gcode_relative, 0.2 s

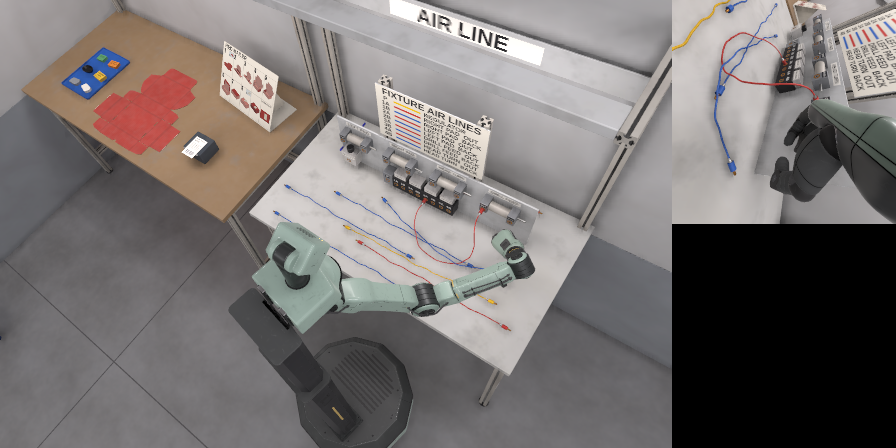R 754 -222 148, 56 -8 -83, 15 99 1, 11, tips 22 35 129, 23 78 130, 8 52 90, -13 49 80. Base. Camera -129 -599 1925, 24 46 -86, 73 -67 -15

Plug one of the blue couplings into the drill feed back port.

G91 G1 X1.0 Y-8.8 Z-20.3 A0.2 B2.0 C-6.3 S11.5
